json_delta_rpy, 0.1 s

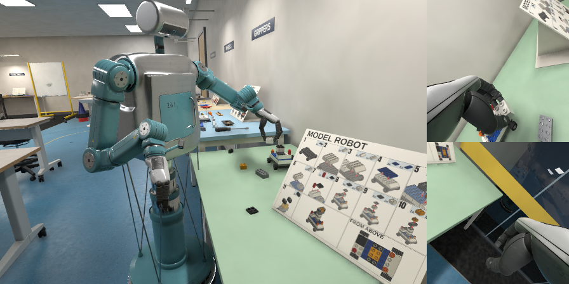R 345 -328 102, 0 0 -100, 71 -70 0, 15, tips 15 26 124, 15 68 125, 7 44 74. L 449 244 171, 0 0 -100, -95 -31 0, 25, tips 15 -26 124, 25 -66 125, 6 -66 125. Base. Camera 825 -777 458, -54 80 -27, 84 55 -4

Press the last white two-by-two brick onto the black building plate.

{"left": {"position": {"x": 2.2, "y": 22.5, "z": -2.1}, "rotation": {"roll": 0.1, "pitch": 0.0, "yaw": 3.5}, "grip": 0.11}}
